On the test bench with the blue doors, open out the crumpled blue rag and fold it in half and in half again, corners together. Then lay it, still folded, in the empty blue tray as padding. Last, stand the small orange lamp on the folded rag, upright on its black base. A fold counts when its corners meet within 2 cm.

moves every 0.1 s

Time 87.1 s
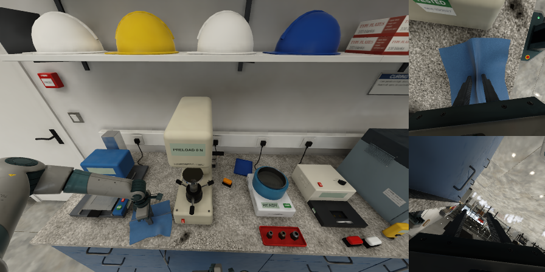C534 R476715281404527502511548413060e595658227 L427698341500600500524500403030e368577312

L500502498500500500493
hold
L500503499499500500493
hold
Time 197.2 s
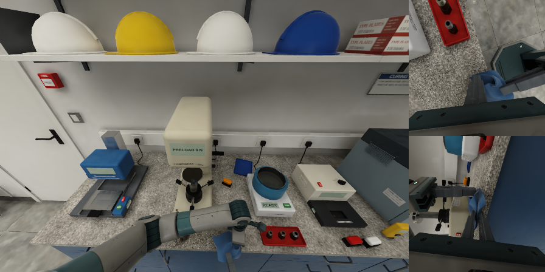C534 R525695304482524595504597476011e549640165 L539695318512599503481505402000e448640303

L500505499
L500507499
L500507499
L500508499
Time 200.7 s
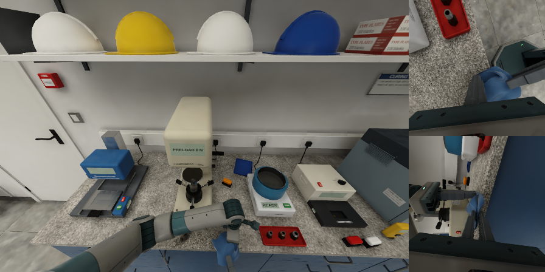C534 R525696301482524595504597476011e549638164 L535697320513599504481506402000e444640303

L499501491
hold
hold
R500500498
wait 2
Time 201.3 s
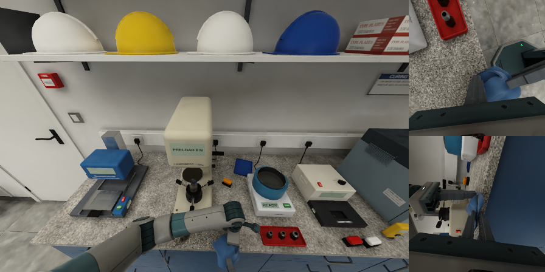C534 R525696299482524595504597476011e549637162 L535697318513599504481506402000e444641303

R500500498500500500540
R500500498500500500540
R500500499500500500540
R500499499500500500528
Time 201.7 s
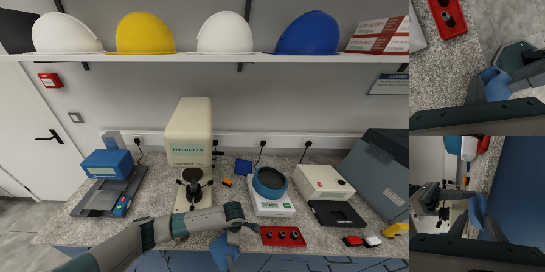C534 R525696299482524595504597476051e549637162 L535697319513599504481506402000e444641303

hold
hold
R501499498502500500500
R504499495507500501500
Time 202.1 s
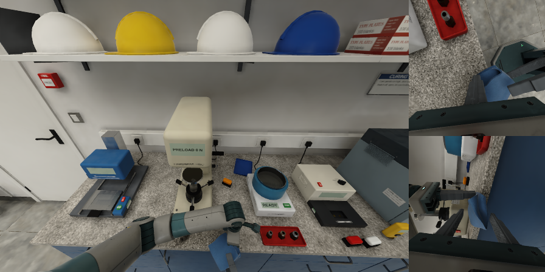C534 R525696299482524595504597476079e549637162 L535697319513599504481506402000e443641303

R508499494509500501500
R513499495509500501500
R516498498
R518499501
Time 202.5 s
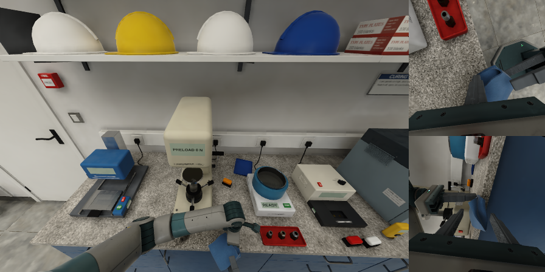C534 R529696298482515597503599485079e549637163 L535697319513599504481506402000e444641303

R519499502
R520500504
R517499503
hold
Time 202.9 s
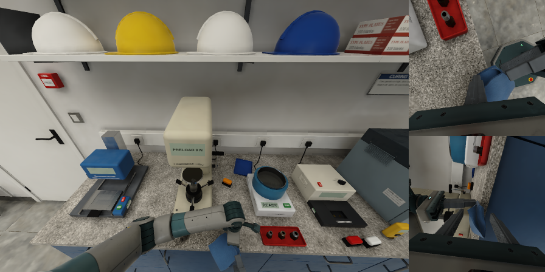C534 R535696299482515597503599486079e553638163 L535697319513599504481506402000e443641303

hold
hold
hold
R499501500503496501492 L499501498
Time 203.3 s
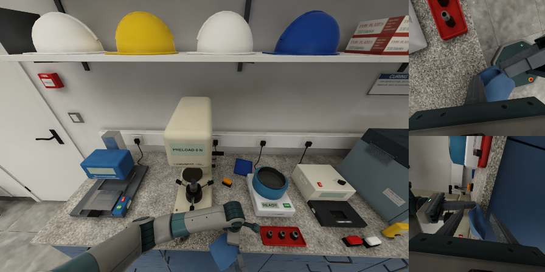C534 R536696299482514597503599486079e554639163 L535697319513599504481506402000e443641303

R499503500505492501500 L499501497
R498505502506489502500 L499501496
R498504503506489502500e532512516 L499501495
R497503506505491501500e522511515 L499501495
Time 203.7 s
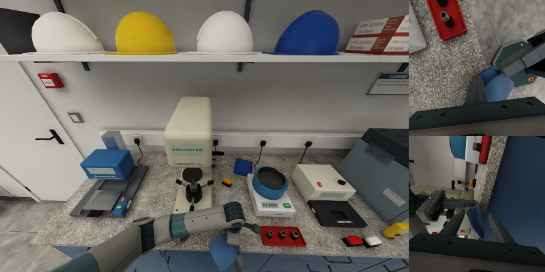C534 R535697300471508595502600492071e563641167 L535697318513599504481506402000e443641302

R497502507e512509512 L498501495
R496501509e505507510 L498501494
R496501510 L498501494
R496500510500500500500 L498501494
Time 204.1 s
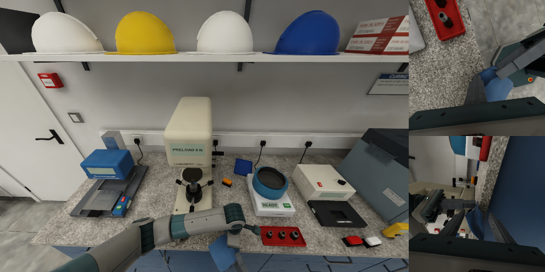C534 R535698303468506595502600494071e566644170 L535697317513599504481506402000e443642302

R496500510 L499501495
R497500507 L499501496
hold
hold
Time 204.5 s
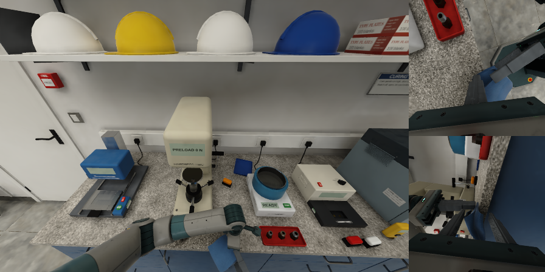C534 R534698305468506595502600494071e565645172 L535697316513599504481506402000e443642301

hold
hold
R500499499500500500497
R501499498500500500496
R502499497500500500497
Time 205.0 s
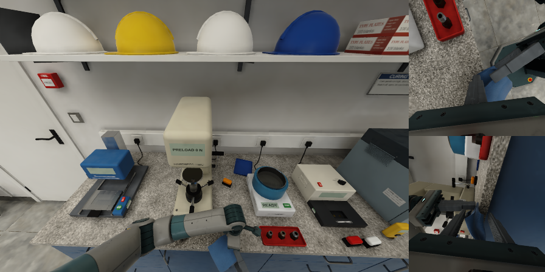C534 R534698305468506595502600494067e565645172 L535697316513599504481506402000e443642301

R502499497
R502499497500500500497
R502499497
R502500497500500500497
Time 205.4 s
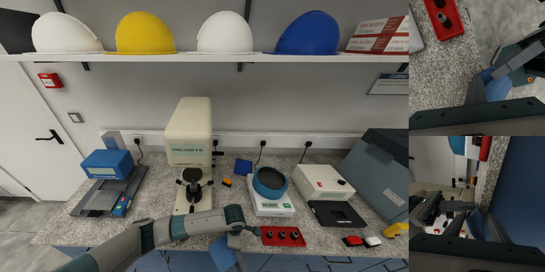C534 R535698304468506595502600494059e566645172 L535697316513599504481506402000e443642301

R502500497
R502500497500500500497
R502499497
R501499497500500500497
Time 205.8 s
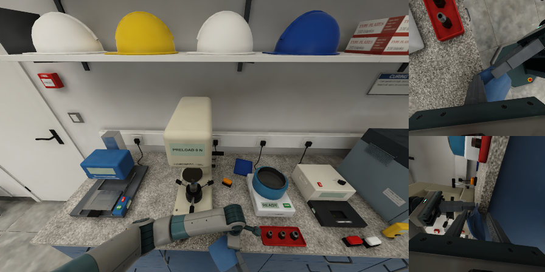C534 R536698304468506595502600494053e567645172 L535697316513599504481506402000e443642301

R501499497
R501499497500500500497
R502499497
R502499497500500500497
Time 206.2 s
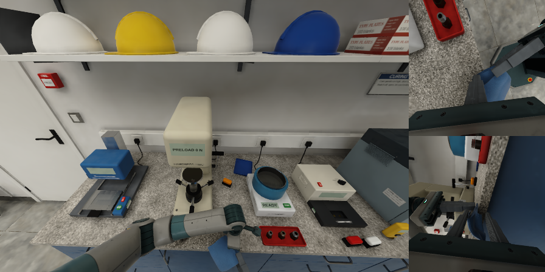C534 R536698303468507595502600494047e567644171 L535697316513599504481506402000e443642301

R502499497
R502499498500500500497
R502499498
R502499498501500500497
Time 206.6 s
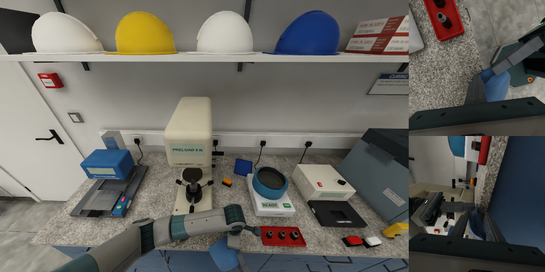C534 R537698303468507595502600493044e568644171 L535697316513599504481506402000e443642301

R502500497
R501500498500500500497
hold
R500499499500500499497
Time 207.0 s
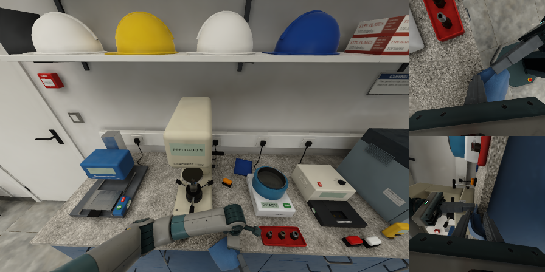C534 R537698302468506595501600494035e568644171 L535697316513599504481506402000e443642301

hold
R500499499500500500497
R499499499500500500500
R499499499500500500497
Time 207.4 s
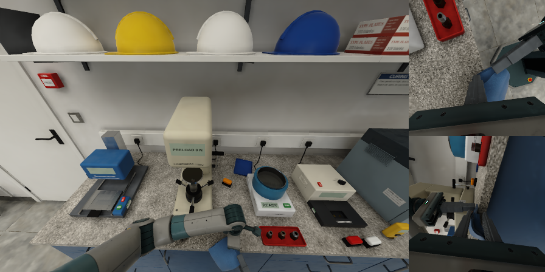C534 R537698302468507595502600494030e568644170 L535697316513599504481506402000e443642301

hold
R500499499500500500497
hold
R501500499500500500497
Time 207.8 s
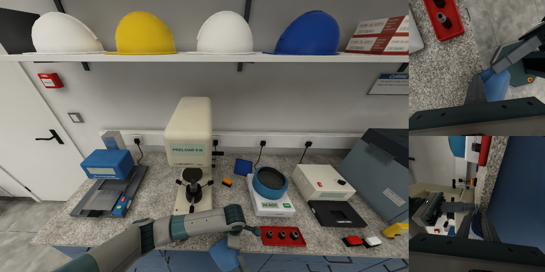C534 R538698302468507595502600494025e568644170 L535697316513599504481506402000e443642301

hold
R501500499500500500497
R501499499
R501499499500500500497
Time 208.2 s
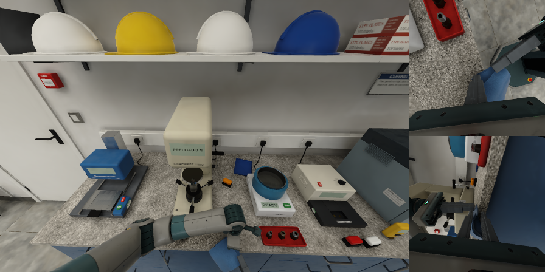C534 R538698302468507595502600494020e568644170 L535697316513599504481506402000e443642301

hold
R501499499500500500497
hold
R501500499500500500497
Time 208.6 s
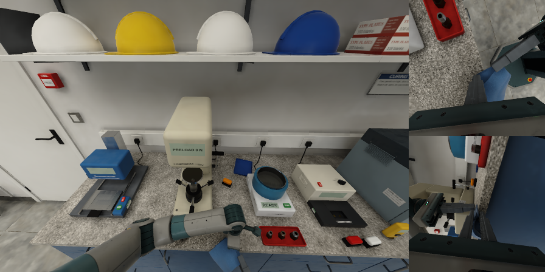C534 R538698302468507595502600494015e569644170 L535697316513599504481506402000e443642301

hold
R500500499500500500497
R500499499
R500499499500500500497
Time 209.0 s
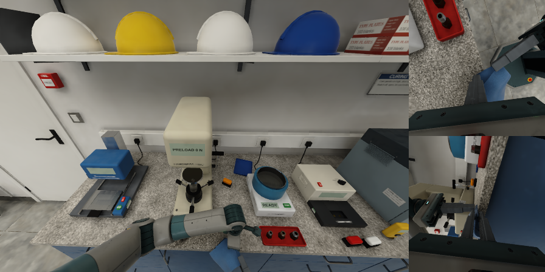C534 R539698302468506595502600494012e569644170 L535697316513599504481506402000e443642301

hold
hold
R499500499500500499497 L499491499
R499500499500500499497 L499481499
R499500499500500500497 L498472499499500501500
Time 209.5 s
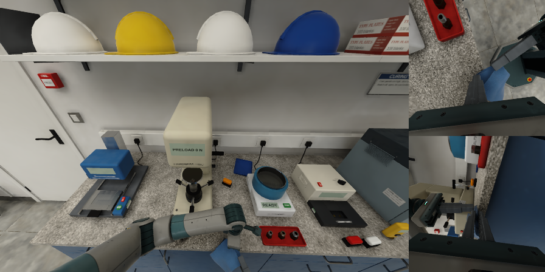C534 R539698302468507595502600494010e569644170 L535695316513599504481506402000e443641302

L495467498
R499499499500500500497 L490462497
R500499499500500500505 L483458494e490485517
L477455493e482476527
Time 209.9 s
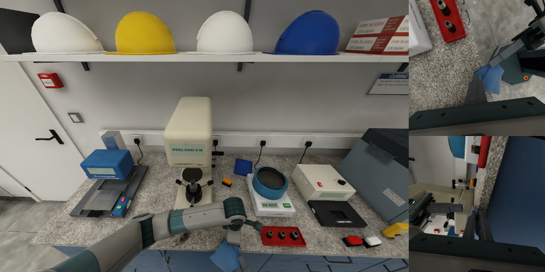C534 R538698302468507594502600494009e569643170 L533684315512599503481505402000e443639305

R499499499 L474455492e478468534
L480467494e483473528
L487481496e490483517
Le496492507
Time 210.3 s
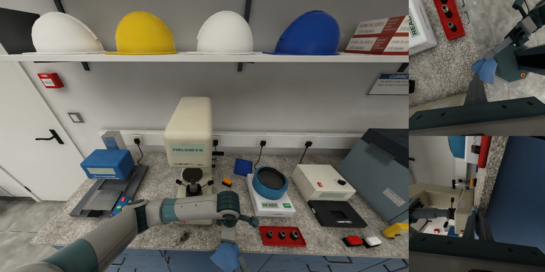C534 R539698302468507594502600493009e569643170 L527673313512599504481506402000e437631314

R500499499
hold
hold
L499499499
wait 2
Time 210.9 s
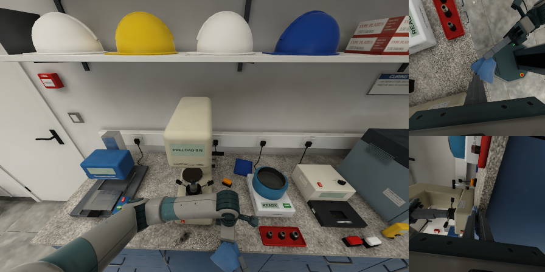C534 R539698302468507594502600493009e569644170 L526673313512599503481505402000e437630314

L481496492500495491500e462497500
R500497500500500499500 L462494485500490483500e425502487
R500486501500499494500 L444491479500486476500e394510466
R499473502499498488500 L438490476500485473500e383517440
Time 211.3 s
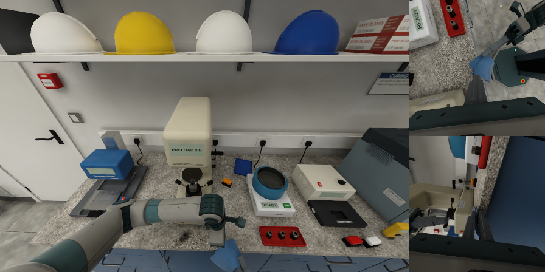C534 R538698302468507594502600493009e569643169 L519672311521598504487507401000e419631311

R500463504499497483500 L436491475500484472500e379512422
R501459505498496481500 L436493476500484472500e377499409
R503458510498496479500 L437496478500484472500
R503460514498496478500 L437498481500484473500
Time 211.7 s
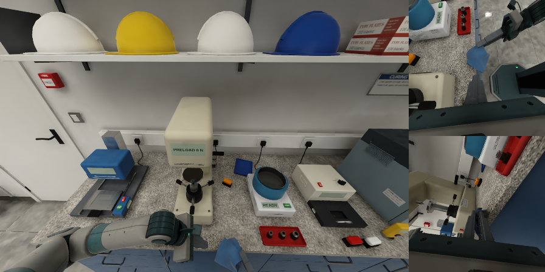C534 R539686304466516593523597492009e580639167 L498669303551585511509507401000e383633286

R502462520498496477500 L438499482500485473500
R502465525498495476500 L439500483501485474500
R502467531498495474500 L451500487501488479500
R502470535498494473500e573509572 L470499491
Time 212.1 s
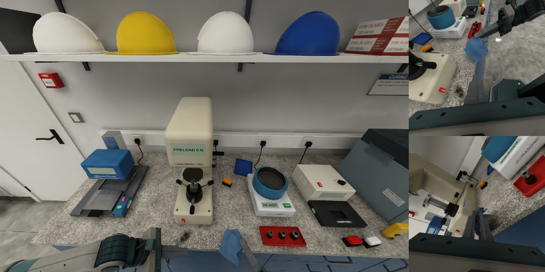C534 R540676311467525591544589491009e599639177 L482669298568571520525503403000e353616257

R502473537497494472500 L487499496
R503477537497494471500
R502481533496494470500
R501486528496493468500
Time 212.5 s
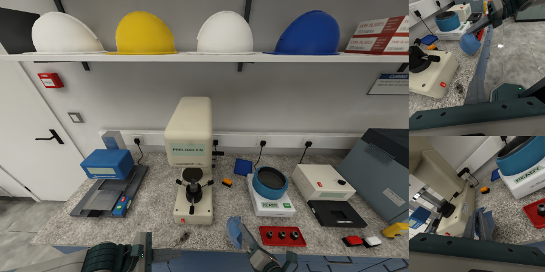C534 R540667323472538588572569493009e616643201 L476669297573565523529501404000e349611252

R500488524496493468500
R500490523496493467500
R500491523496494468500e493513569
R499491524496494467500
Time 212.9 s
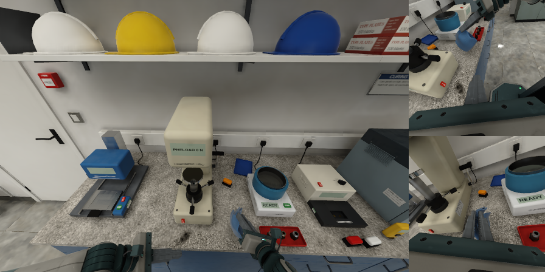C534 R540663331482550585592539497009e618647223 L476669297573565523529501404000e349611252

R500492525496494467500
R500491525496494468500
R500493519496495475500
R500495511497497484500
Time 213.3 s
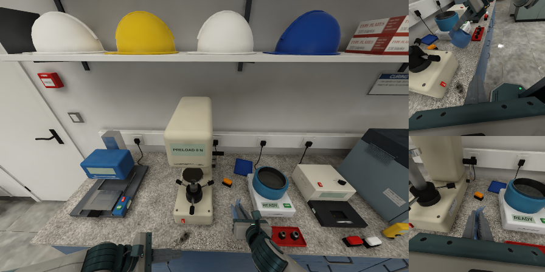C534 R540661339494557582600507502009e612650242 L476669297573565523529501404000e349611251

hold
R501498500
hold
hold
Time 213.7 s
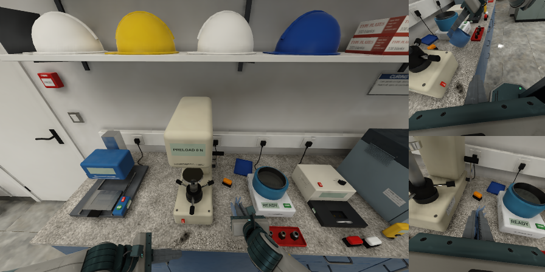C534 R539661340497559581600500503009e610651246 L476669297573565523529501404000e349611251

hold
hold
hold
L501499499
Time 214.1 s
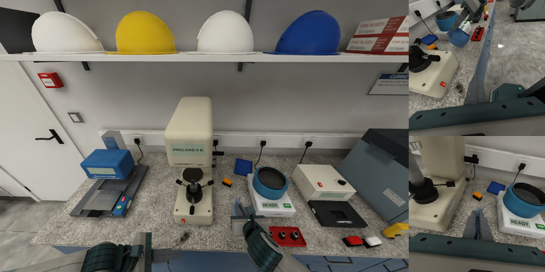C534 R539661340497559581600500503009e610651246 L476669297573565523529501404000e349611251

R502499498 L502499499
hold
hold
R501500499
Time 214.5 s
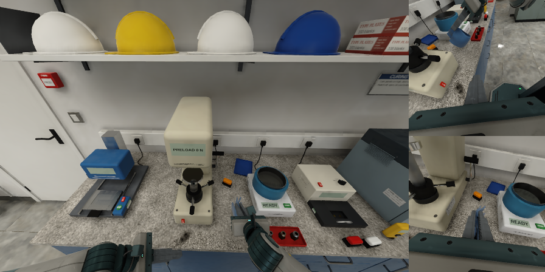C534 R540660340497559581600500503009e610651246 L476669297573565523529501404000e349612251

hold
hold
hold
hold
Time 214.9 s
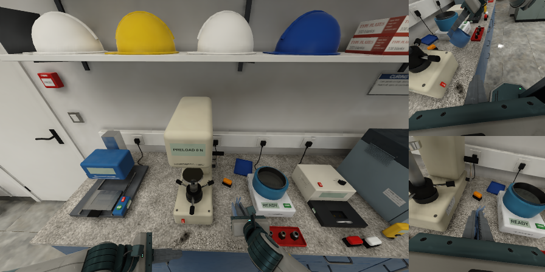C534 R540661340497559581600500503009e610651246 L476669297573565523529501404000e349612251

hold
hold
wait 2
R497498493502494500500 L496500500500506498528
R493498486503488500500 L492500500500511495500
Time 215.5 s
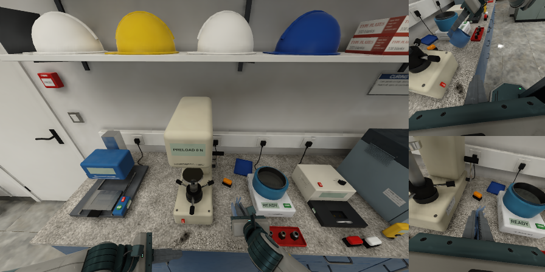C534 R539661340497558581600500504009e611651245 L476669296573564522528501404003e349611252

R491498480504484501500e537479487 L487499502500515493500
R490498479504482501500 L486498502500516493500
R490498480504483502500 L485498504500514493500
R490498481504484502500 L486499504500513494500
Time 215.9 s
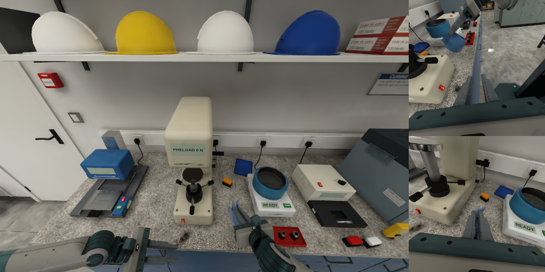C534 R536660334482555582598500521009e621644241 L472669297580559509512499401028e345599261

R491498482504485502500 L487499504500512495500
R491498482503485501500 L488498503500512495500
R488498478504482501500 L485498503500516493500e501505498
R483498472505477502500 L481497503500521490500e504514495
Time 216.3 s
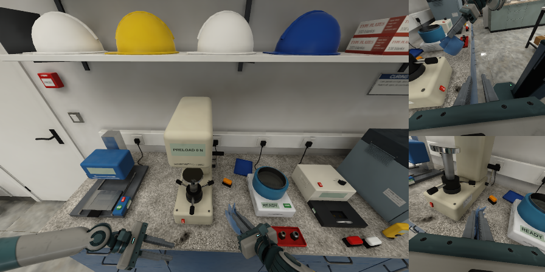C534 R533660329468552580593500537009e630638238 L467670298584555498498499400028e344595264

R476498467506472503500 L482496503500520490500e506516497
R471499463505468503500 L489494502500514492500
R466500461504466504500
R463501461503465504500
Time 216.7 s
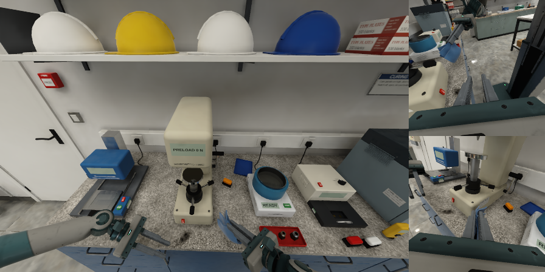C534 R525660318444546568577500564009e641627238 L463669299586547483481500402028e345599264

R461501462503465504500
R459501464503465504500
R460501467502468503500
R460501471501473502500
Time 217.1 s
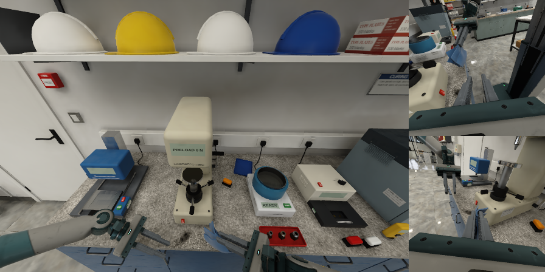C534 R512660307421541545550500587009e645620250 L463669299586547482480500402028e345599264

R461502475501478501500
R460502478500482500500
R460503480500484500500
R460502481500485500500e476503552
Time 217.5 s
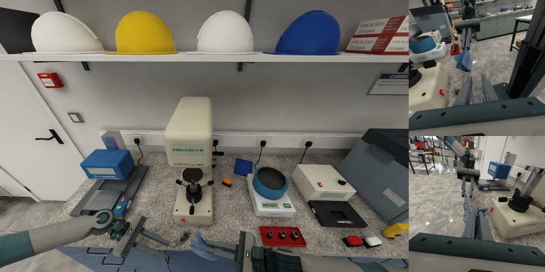C534 R500661300413540528530500595009e640620264 L463669299586547482480500402028e345599263

R468502485500488500500e479501544
R480501490e486499530
R491500495500495499500e493498516
Re498498508
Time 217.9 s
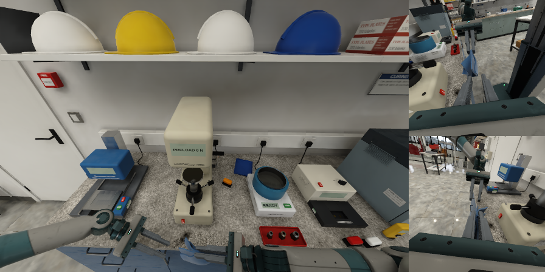C534 R492662296411540519521500598009e635621274 L463669299587547482480500402028e346599263

R500499498
hold
hold
R501499499500500501500
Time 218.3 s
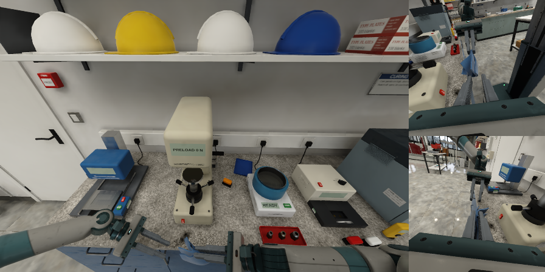C534 R491662296410541518519500598009e635621275 L463669299587547482480500402028e345599263

hold
hold
hold
hold
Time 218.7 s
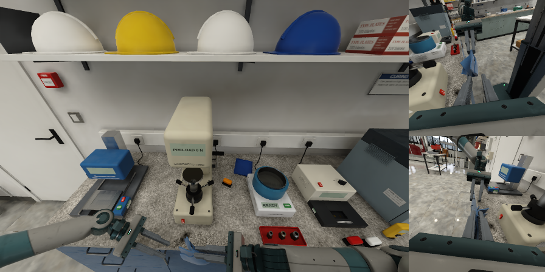C534 R491662296410540518520500598009e635621274 L463669299586547482480500402028e345599263

hold
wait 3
L510493501501502502500
L519488504502504504500
L528485505502506505500
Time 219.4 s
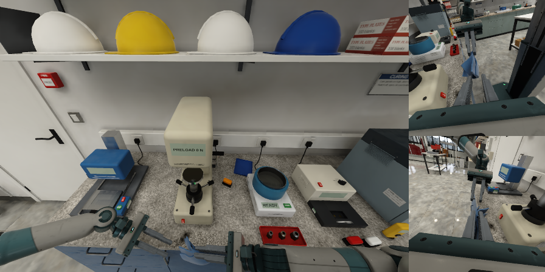C534 R492662296410540518520500598009e635621274 L466667300585549481478500402028e346599265

L530488505502506505500
L529494502501504504500
L525500498
L522506495
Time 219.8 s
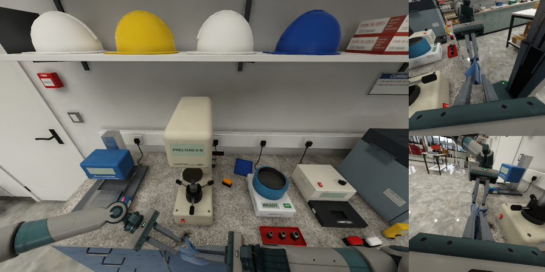C534 R491662296410540518520500598009e635621274 L474665301582553478474500404028e350602273

L519508495
L514507495
L508504497
hold
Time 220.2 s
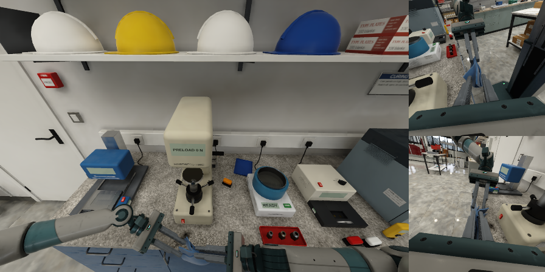C534 R491662296410540518520500598009e635621274 L478667300582553478473500404028e353605275

hold
hold
L500499499501500500472
hold
hold
